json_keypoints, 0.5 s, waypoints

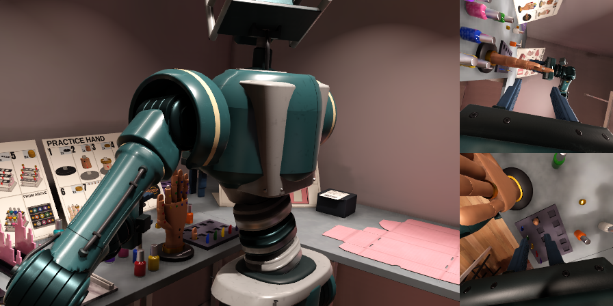R 374 -233 159, 0 0 -100, 98 -19 0, 30. L 291 43 182, 38 -93 0, 0 0 100, 56. Base. Camera -479 772 527, 58 -79 -18, -79 -60 7
{"right": {"points": [374.5, -232.6, 278.7, 349.5, -227.8, 158.7, 398.8, -237.4, 158.6]}, "left": {"points": [245.2, 154.3, 182.1, 290.7, 43.2, 219.9, 290.6, 43.3, 143.9]}, "base": [0.0, 0.0, 0.000]}

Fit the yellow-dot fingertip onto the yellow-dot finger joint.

{"right": {"points": [373.3, -230.5, 185.8, 348.7, -225.8, 65.8, 398.0, -235.4, 65.8]}, "left": {"points": [245.2, 154.3, 182.9, 290.6, 43.2, 220.8, 290.6, 43.3, 144.7]}}
